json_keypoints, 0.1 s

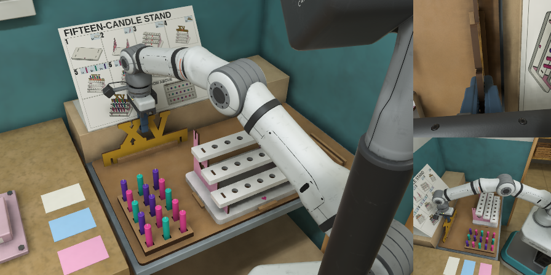R 633 440 911, 0 0 -100, 91 40 0, 6. Base. Camera -337 339 1609, 79 -7 -61, -8 -100 1
{"arm": {"points": [633.0, 439.9, 1030.9, 621.5, 434.7, 910.8, 645.2, 445.2, 910.9]}, "base": [0.0, 0.0, 0.000]}

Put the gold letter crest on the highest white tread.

{"arm": {"points": [632.8, 439.1, 1049.6, 624.3, 435.3, 929.6, 642.6, 443.4, 929.7]}}
